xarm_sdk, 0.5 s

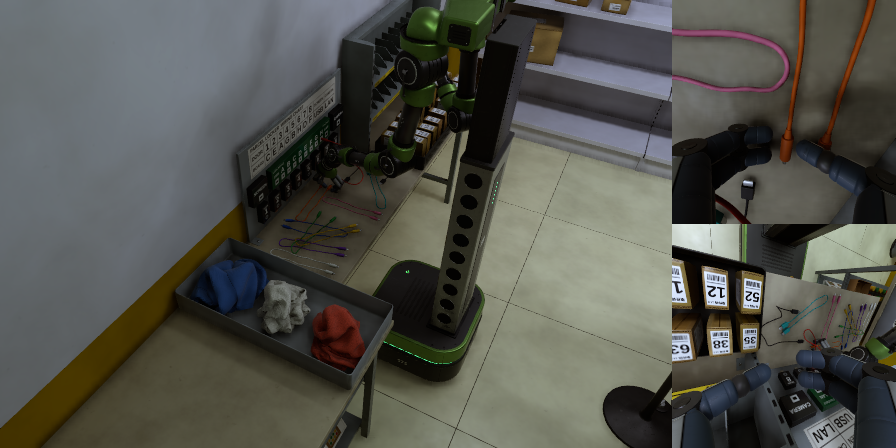R 302 -322 314, 10 46 -88, -24 87 43, 24, tips 0 -21 129, 12 20 131, -12 20 131. L 489 41 2, -3 -17 -98, 100 5 -4, 22, tips 0 20 129, 12 -19 131, -12 -19 131. Base. Camera -429 1687 1490, 35 -66 -67, -88 -48 1
right.set_servo_cartesian([301.9, -322.4, 314.0, 154.0, 11.3, -170.1])
right.set_gripper_position(162)
right.move_thumb(0.0, -21.1, 129.3)
right.move_index(11.5, 19.9, 130.7)
right.move_middle(-11.5, 20.3, 130.7)
left.set_servo_cartesian([488.6, 41.4, 2.1, -177.7, 9.9, 93.4])
left.set_gripper_position(148)
left.move_thumb(0.0, 20.2, 129.1)
left.move_index(11.5, -19.0, 131.0)
left.move_middle(-11.5, -18.8, 131.1)
base.move(0.0, 0.0, 0.0)

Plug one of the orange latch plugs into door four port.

right.set_servo_cartesian([301.4, -322.3, 314.1, 154.0, 11.3, -170.1])
right.set_gripper_position(161)
right.move_thumb(0.0, -20.7, 129.4)
right.move_index(11.5, 19.8, 130.8)
right.move_middle(-11.5, 20.4, 130.7)
left.set_servo_cartesian([490.0, 41.6, -4.1, -178.1, 9.9, 93.4])
left.set_gripper_position(141)
left.move_thumb(0.0, 18.5, 130.0)
left.move_index(11.5, -17.1, 130.9)
left.move_middle(-11.5, -16.3, 131.1)
base.move(0.1, 0.0, 0.0)
